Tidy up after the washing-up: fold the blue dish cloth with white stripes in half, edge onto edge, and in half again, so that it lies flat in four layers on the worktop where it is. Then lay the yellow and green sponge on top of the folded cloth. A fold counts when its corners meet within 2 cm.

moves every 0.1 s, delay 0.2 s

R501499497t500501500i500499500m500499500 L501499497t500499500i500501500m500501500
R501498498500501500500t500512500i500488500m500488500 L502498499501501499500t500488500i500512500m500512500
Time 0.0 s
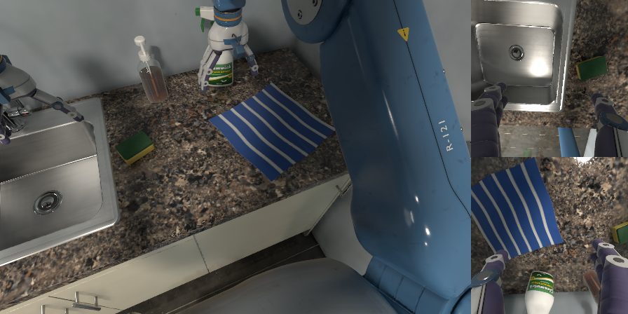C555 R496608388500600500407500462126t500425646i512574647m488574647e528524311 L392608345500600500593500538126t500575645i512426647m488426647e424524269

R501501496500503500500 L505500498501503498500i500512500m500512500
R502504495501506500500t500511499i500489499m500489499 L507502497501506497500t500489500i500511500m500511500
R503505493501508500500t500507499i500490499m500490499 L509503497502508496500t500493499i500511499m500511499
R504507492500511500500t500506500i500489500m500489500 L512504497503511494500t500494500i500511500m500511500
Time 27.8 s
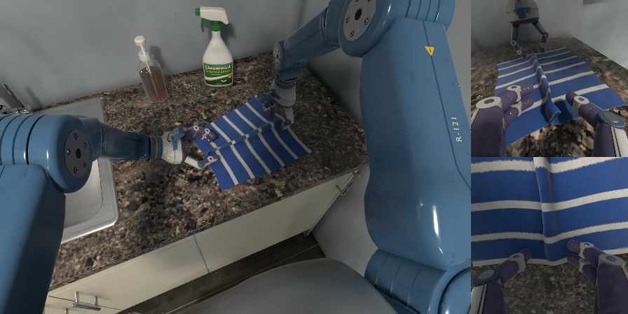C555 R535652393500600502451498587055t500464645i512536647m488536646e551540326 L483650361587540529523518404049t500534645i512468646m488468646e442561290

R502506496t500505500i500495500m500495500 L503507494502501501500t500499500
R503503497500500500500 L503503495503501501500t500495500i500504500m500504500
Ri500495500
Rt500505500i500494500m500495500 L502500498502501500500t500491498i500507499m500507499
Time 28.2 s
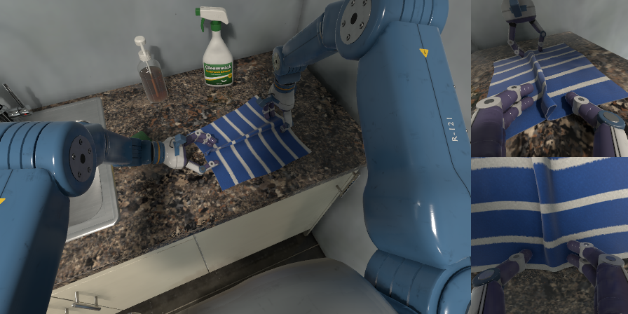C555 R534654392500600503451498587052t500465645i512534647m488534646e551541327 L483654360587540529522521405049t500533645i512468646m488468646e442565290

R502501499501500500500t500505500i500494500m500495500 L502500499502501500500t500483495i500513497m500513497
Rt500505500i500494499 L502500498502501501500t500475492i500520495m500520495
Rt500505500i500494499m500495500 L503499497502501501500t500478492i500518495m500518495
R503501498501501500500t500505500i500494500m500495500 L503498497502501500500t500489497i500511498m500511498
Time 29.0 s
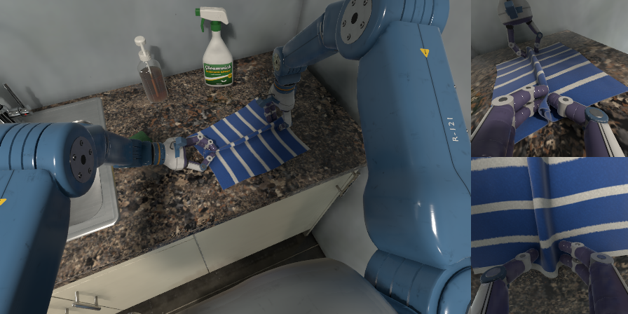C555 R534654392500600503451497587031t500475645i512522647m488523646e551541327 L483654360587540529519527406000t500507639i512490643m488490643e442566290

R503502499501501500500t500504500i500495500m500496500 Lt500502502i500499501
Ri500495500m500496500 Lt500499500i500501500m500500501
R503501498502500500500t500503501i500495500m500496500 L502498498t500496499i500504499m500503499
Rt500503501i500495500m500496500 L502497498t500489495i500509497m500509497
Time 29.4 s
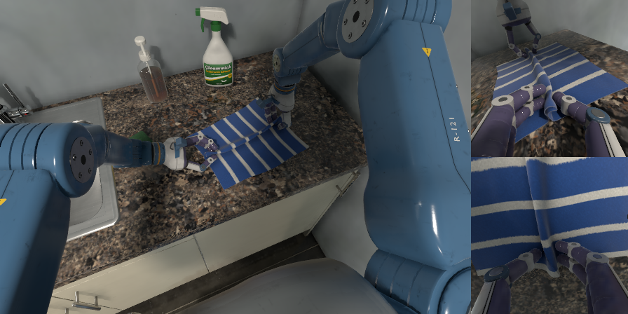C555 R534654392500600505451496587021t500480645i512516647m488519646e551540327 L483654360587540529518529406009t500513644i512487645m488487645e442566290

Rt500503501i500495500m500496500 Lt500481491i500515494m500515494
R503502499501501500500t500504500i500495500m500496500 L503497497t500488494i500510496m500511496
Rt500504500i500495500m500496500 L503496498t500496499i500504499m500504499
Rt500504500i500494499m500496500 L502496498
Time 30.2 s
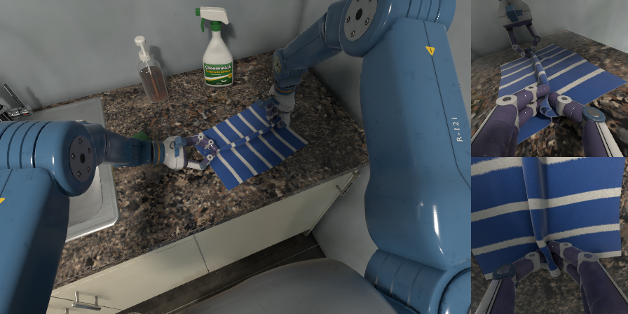C555 R534654392499600507451494587001t500489645i512505646m488510646e551540326 L483653360587540529518529406000t500506642i512493644m488492644e442565290

Rt500505500 Lt500494497i500506498m500506497
Rt500505498i500495498m500495499 Lt500493497m500507497
Rt500516492i500486493m500486495 Li500507497
Rt500526484i500478487m500478490
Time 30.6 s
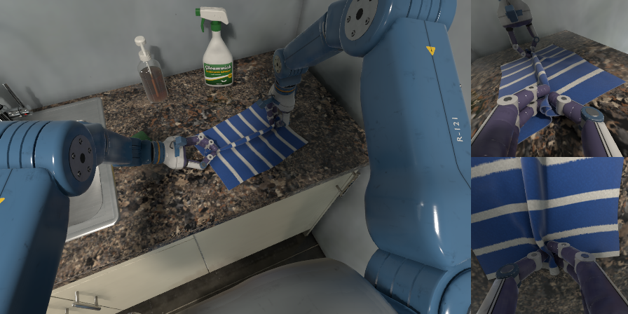C555 R534654393499600507451494587000t500491646i512504648m488511646e552540326 L483653360587540529518529406000t500506642i512493645m488493645e442565290

Rt500528482i500476486m500480489
Rm500482490
Rt500527483 L503499498
hold
hold
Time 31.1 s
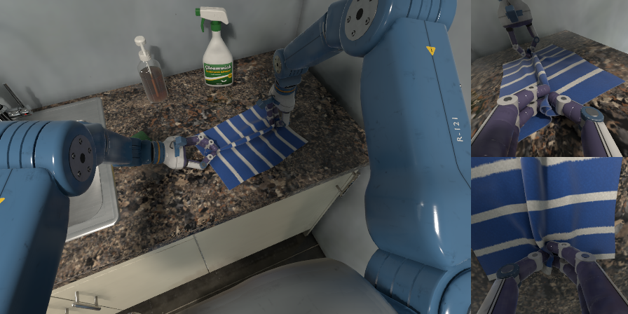C555 R534654392499600507451494587000t500492645i512504647m488504645e552540326 L483653360587540529518529406000t500505642i512493645m488493645e442565290

hold
hold
hold
hold
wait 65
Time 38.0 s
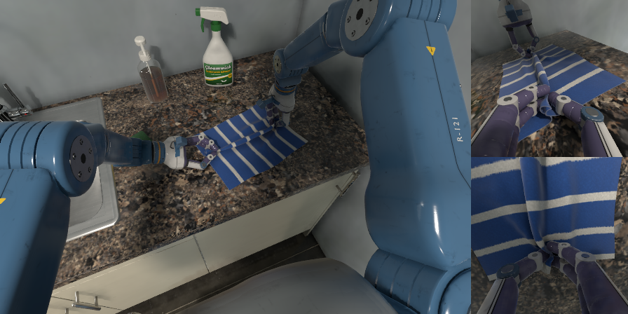C555 R534654392499600507451493587000t500492645i512504647m488504645e552540326 L484653360587540529518529406000t500505642i512493645m488493645e442565290

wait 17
R503501497t500526484i500477487m500483491 L502497498i500506498m500506498
Rt500513491i500491493m500495496 Lt500502500i500499500m500499500
R503500497t500490499i500514499m500515501 L502497497t500515502i500487501m500487501
Rt500475501i500525500m500524502 L502497497t500523503i500480502m500480502
R503498498t500471502i500526501m500529503 L502496497t500521502i500481501m500482501
R503497498t500475502i500521501m500520502 L501495496t500512501
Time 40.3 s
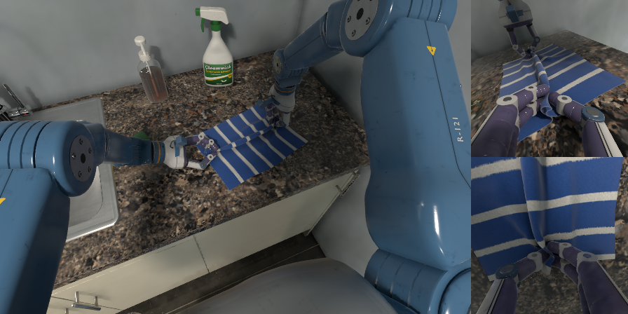C555 R534654392499600507451494587000t500492643i512505645m488506644e552539326 L483653360587540529518529406001t500509643i512490645m488490645e442564290

Rt500482500i500510500m500510500 L493493493i500495500m500495500
R501498497t500489500m500503500 L484490490
R493491492t500493500 L473485486499500500500
R483483487t500497500 L465482483497499499500
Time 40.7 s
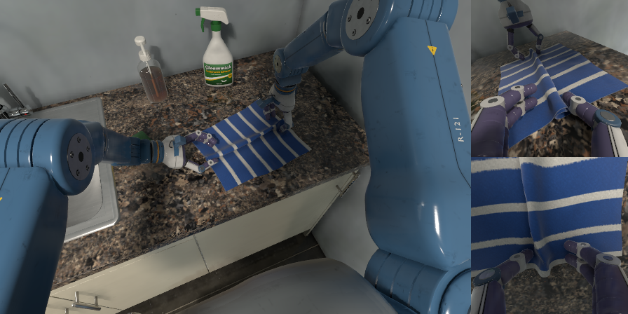C555 R534654392499600507451494587051t500464645i512532647m488533647e552539326 L482652360587540529518529406039t500529645i512472646m488473646e442563290

R473480480501499500500t500505500 L461481482496498498500
R465481474t500508501 L460481481495498498500
R460487471500498501500 L462481483494498498500
R458492470500498501500t500504500 L466483485495498498500
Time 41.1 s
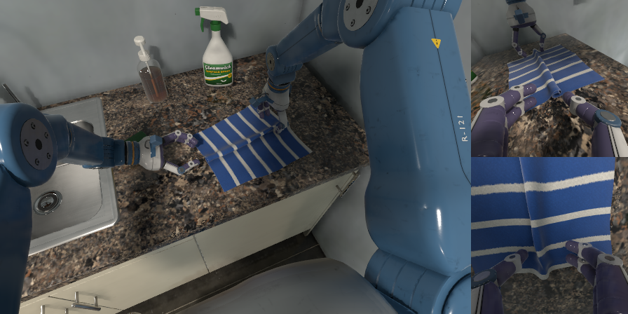C555 R527649388499600507451493587058t500458645i512533647m488533647e547533322 L468646354587540529520526406040t500529645i512472646m488472647e433555287

R457496469500497501500 L475488488496498499500
R456498468500497502500 L483491492497499499500
R458500469500497502500 L492494495
R461501472499498502500 L498497497
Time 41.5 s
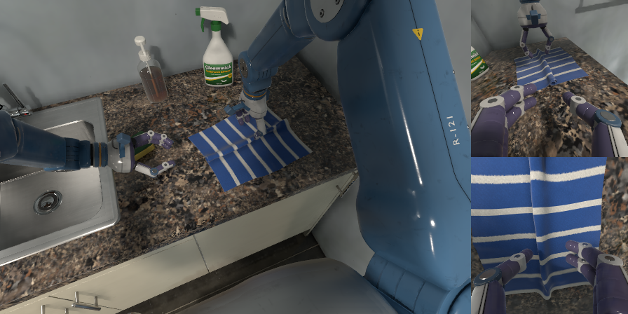C555 R510645376499600508448493585050t500466645i512533647m488533647e533526315 L454639349587540530524519405040t500529645i512472646m488472647e422549282

R464505476499498502500
R467508479
R472509482
R477508485
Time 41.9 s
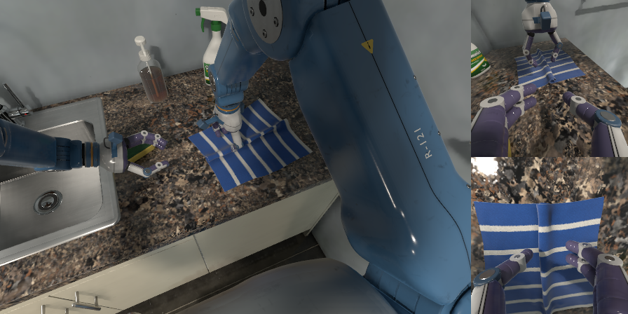C555 R493646366498600508446492584050t500466645i512533647m488533647e516525307 L451638348587540529524517404040t500529645i512472646m488472647e420548282

R487505490
hold
hold
hold
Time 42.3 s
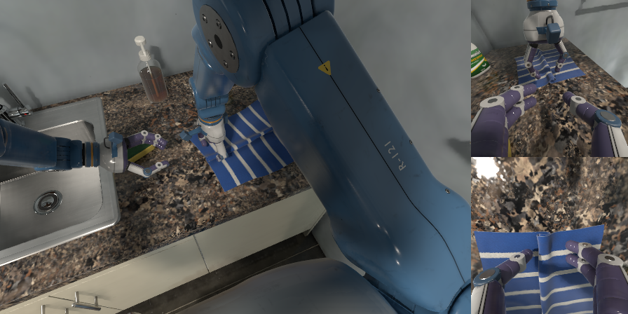C555 R484650361497600508445492583050t500466645i512533647m488533647e508528303 L451638348587540529524517404040t500529645i512472646m488472647e421548282

hold
hold
L501498497
R499499496 L501498496
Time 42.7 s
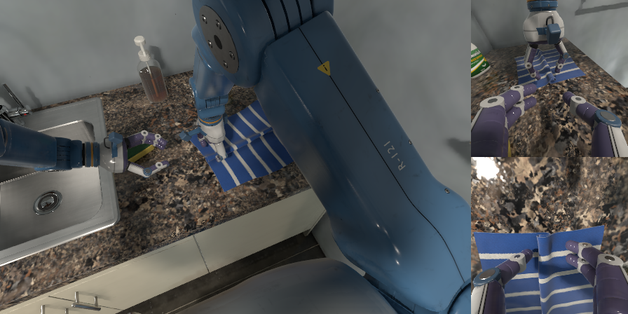C555 R484650361497600507446492583050t500466645i512533647m488533647e508528303 L451638348587540529524517404040t500529645i512472646m488472647e420548282

hold
hold
R499498497
hold
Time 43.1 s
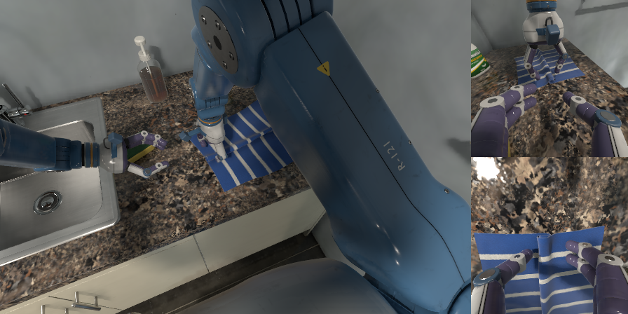C555 R484650360496600507446492583050t500466645i512533647m488533647e507528303 L451638348587540529524517404040t500529645i512472646m488472647e420548281

R499500497
R500504497499500500500
R500507497498500499500
R500508497497500498500
R500508497
R500506497498499499500
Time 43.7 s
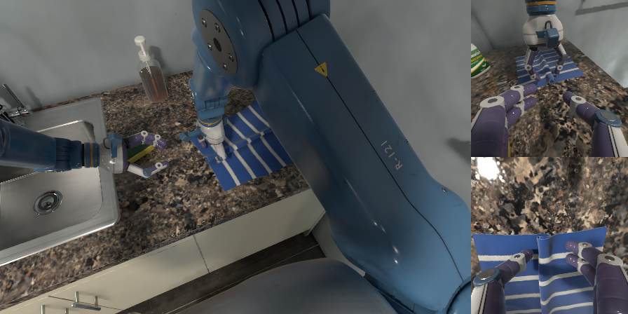C555 R484651360497600506446493584050t500466645i512533647m488533647e507530304 L451638348587540529524517404040t500529645i512472646m488472647e420548282

R499504497t500498500i500503500m500502500
R498502498499500500500t500497500
R498501500t500494501i500505500m500505500
R498501500t500493501 L501499499
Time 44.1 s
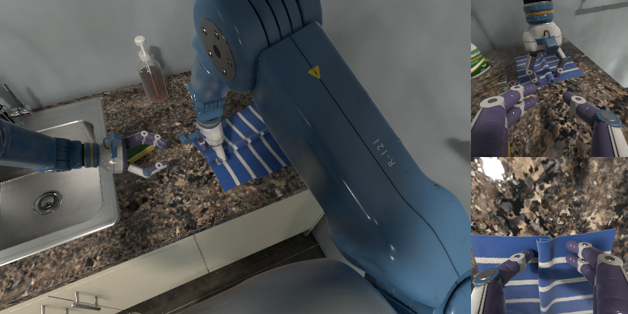C555 R484654360500600503445497583050t500466645i512533647m488533647e507532306 L451638348587540529524517404040t500529645i512472646m488472647e420548281

R498501500t500491501i500505500m500506500
R498501499t500492500i500504500m500504500
R499501499t500490500i500506500m500505500
R499501500t500492500
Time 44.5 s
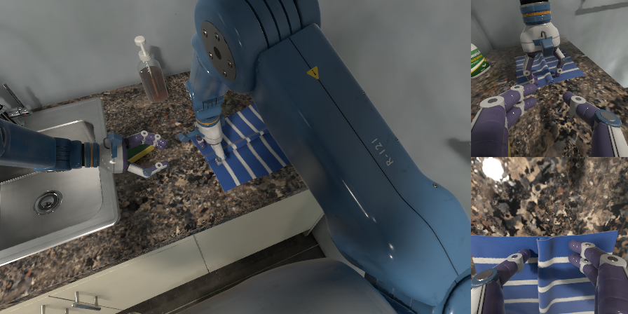C555 R483654362500600503445498584060t500460645i512538647m488538647e507533307 L451638348587540529524517404040t500529645i512472646m488472647e420548282

R498501500t500491500i500506500m500505500
R498501500t500493500i500504500m500504500
R498501499t500492500i500505500m500506500
R498500499500500501500
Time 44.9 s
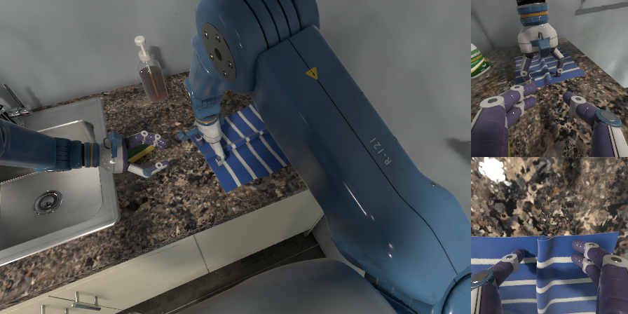C555 R482654363500600502445498584075t500451645i512543647m488543647e507534308 L451638348587540529524517404040t500529645i512472646m488472647e420548282

R499500499t500493499i500505500m500506500
R499500500t500496499i500504500m500504500
R498500500500499500500t500495499i500506500m500505500
R498500500t500497500i500505500m500504500
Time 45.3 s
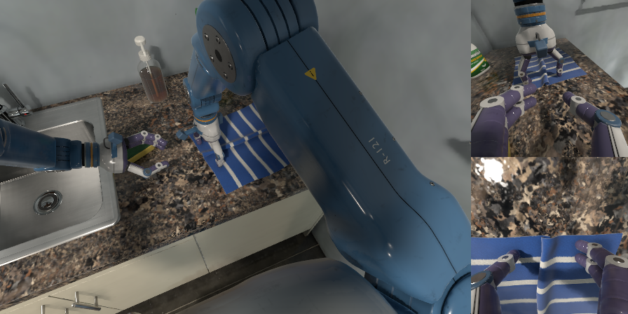C555 R481654364500600502446498584087t500444645i512548647m488549647e507535308 L451638348587540529524517404040t500529645i512472646m488472647e420548281

R498500500t500496500i500508500m500507500
R498500500t500501501i500507500
R498500500t500499501i500509500m500508500
R498500500t500501501m500506499
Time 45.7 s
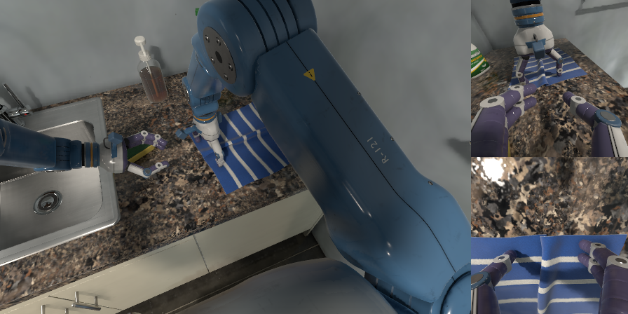C555 R481654365500600502445498584098t500439644i512554647m488554647e507536309 L451638348587540529524517404040t500529645i512472646m488472647e420548282

R498500500i500505499m500503499
Ri500500499m500499500
R499498498t500503501i500497500
R500494498
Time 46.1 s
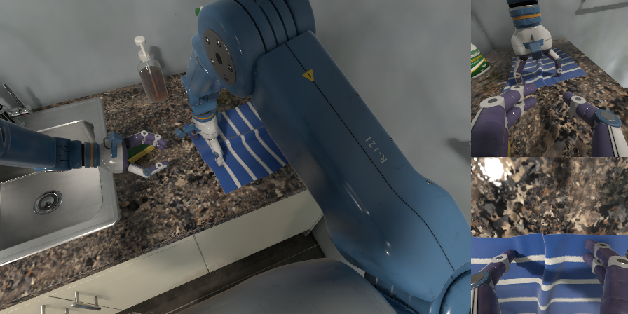C555 R480654366500600502445499584108t500437645i512562647m488561646e507537309 L451638348587540529524517404040t500529645i512472646m488472647e420548282

R500490497t500513500i500488500m500488500
R500489497t500511500i500487500m500488500
R501490496i500488500m500488500
R504493495t500504500i500487500m500488500
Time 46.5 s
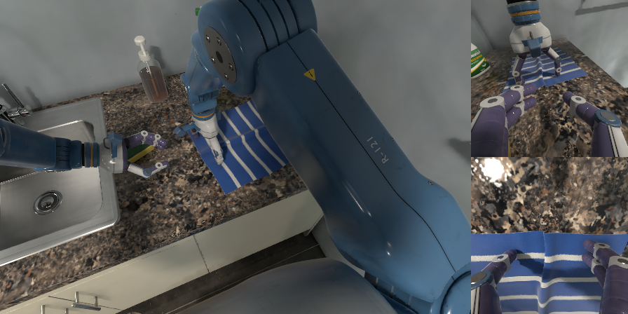C555 R480653366500600502445498584099t500442646i512558646m488558647e508535308 L451638348587540529524517404040t500529645i512472646m488472647e420548281

R505496494501500501500t500504500i500489500m500489500
R503498493t500505500i500495500m500495500
R502499493t500508500i500496500m500496500
R501499493t500504500i500499500m500499500
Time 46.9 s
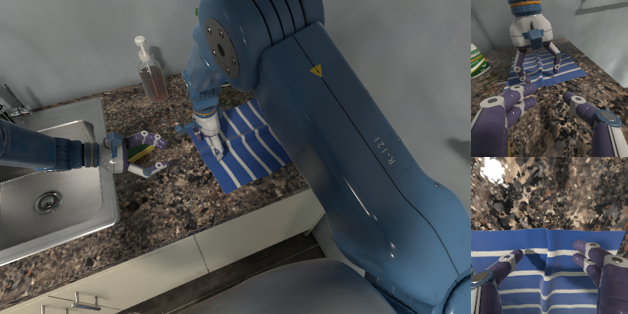C555 R481650365500600503445498584074t500451646i512542646m488542647e508533307 L451638348587540529524517404040t500529645i512472646m488472647e420548281

R501499494t500508499i500490499m500490499
R501499494t500504500i500499500m500499500
Rt500510499i500493499m500493499
Rt500501500i500503500m500503500
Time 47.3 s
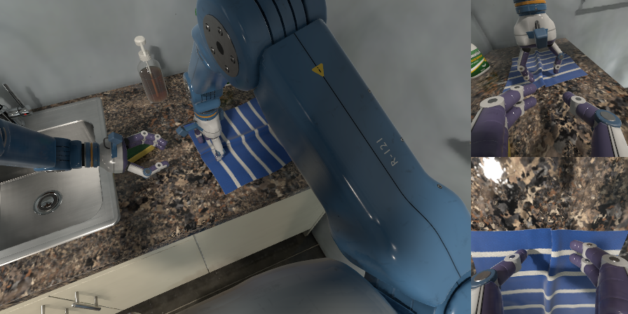C555 R482650363499600503445497584063t500458645i512538646m488538647e508532306 L451638348587540529524517404040t500529645i512472646m488472647e420548281

hold
Ri500504501
hold
hold
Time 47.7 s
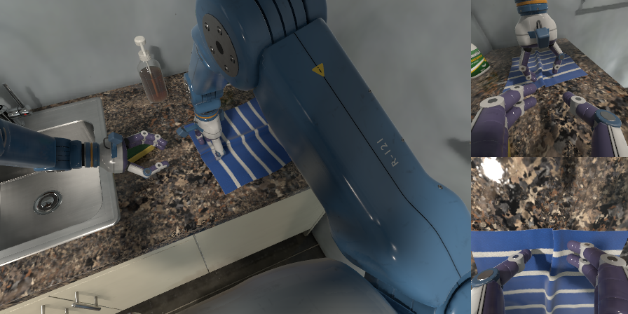C555 R482650363499600503445497584056t500463645i512536646m488536646e508531306 L451638348587540529524517404040t500529645i512472646m488472647e420548281

hold
R498502496500501500500t500503500i500498500m500498500
R496505496500502500500t500512498i500490499m500491499
R495507496500502500500t500503500i500497500m500498500
R496507496500502501500t500514497i500489498m500489498
